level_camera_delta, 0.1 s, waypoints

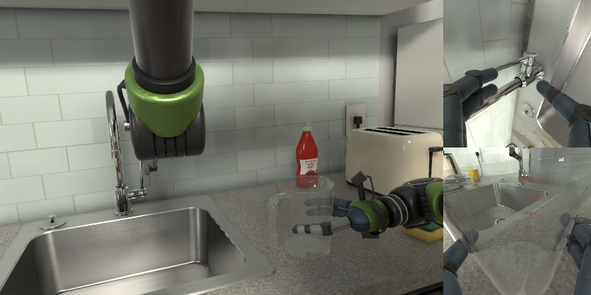R 164 273 630, -89 17 42, 43 0 90, 103, tips 0 -60 146, 12 61 147, -12 60 147. L -218 179 858, -38 72 58, 23 68 -69, 49, tips 0 34 145, 12 -33 147, -12 -33 147. Camera 344, -1 18 98, 100 6 0

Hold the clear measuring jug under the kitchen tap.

R493486501500500499485t500532499i500473501m500474501 L500500500500500501499t500500500i500500500m500500500
